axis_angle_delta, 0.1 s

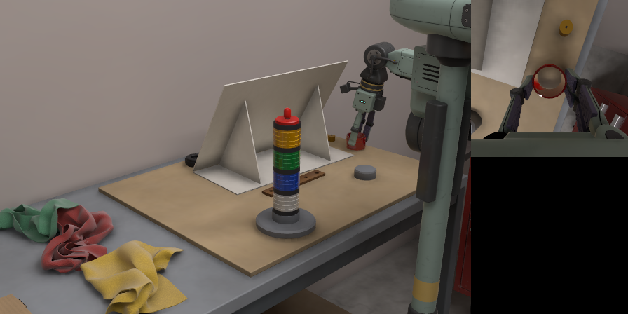R 722 -212 49, 18 10 -98, 47 -88 0, 54. Base. Camera -564 902 613, 82 -45 -35, -49 -87 -2

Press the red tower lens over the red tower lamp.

position: 0.0 0.0 3.0; gripper: 4.5
